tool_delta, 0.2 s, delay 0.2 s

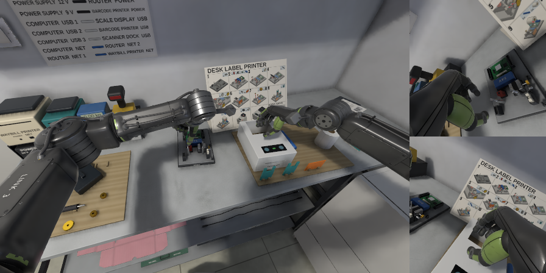R 215 409 469, -31 94 16, -32 -26 91, 30, tips 15 24 124, 21 69 126, 4 69 125, -12 70 122, -28 72 109. L -65 425 442, -18 98 -5, 33 1 -95, 20, tips 15 -22 124, 15 -71 125, 7 -44 74, -10 -40 66, -21 -39 60. Base. Head 0 44. Camera 1380, 0 69 72, 100 0 0

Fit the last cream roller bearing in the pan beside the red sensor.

R500500499500500500499t500500500i500500500r500500500l500500500 L408479529496503481501t500500500i500500500m500500500r500500500l500500500 B500500500 E501500
